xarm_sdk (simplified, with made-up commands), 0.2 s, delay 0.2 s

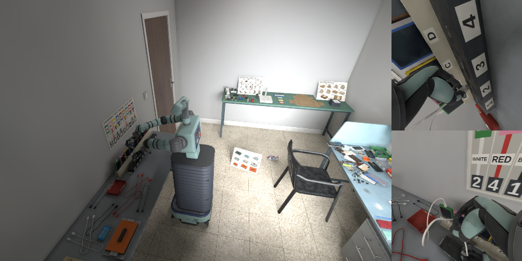R 556 133 1024, -21 69 -69, 98 19 -11, 0, tips 14 34 90, 16 45 91, 5 38 54. L 555 105 844, 6 91 -41, -99 11 11, 1, tips 15 -31 104, 17 -46 105, 3 -43 105. Base. Camera -353 1381 2147, 18 -81 -55, -98 -21 -1
right.set_servo_cartesian([555.6, 132.6, 1024.4, -171.2, -45.3, 94.7])
right.set_gripper_position(0)
right.move_thumb(14.3, 34.4, 90.4)
right.move_index(16.0, 45.4, 91.4)
right.move_middle(5.5, 37.8, 53.9)
left.set_servo_cartesian([554.9, 104.6, 844.3, 165.2, 65.0, -109.8])
left.set_gripper_position(12)
left.move_thumb(14.5, -30.6, 103.9)
left.move_index(17.1, -45.5, 104.8)
left.move_middle(2.7, -43.3, 104.6)
base.move(0.0, 0.0, 0.0)

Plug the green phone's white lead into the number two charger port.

right.set_servo_cartesian([555.7, 132.5, 1024.3, -171.2, -45.3, 94.6])
right.move_thumb(14.9, 38.6, 88.8)
right.move_index(16.6, 42.0, 89.6)
right.move_middle(5.5, 37.9, 53.8)
left.set_servo_cartesian([554.9, 104.7, 844.1, 165.3, 64.9, -109.7])
left.set_gripper_position(0)
left.move_thumb(18.2, -61.5, 86.9)
left.move_index(16.3, -26.5, 94.7)
left.move_middle(4.1, -34.0, 100.0)
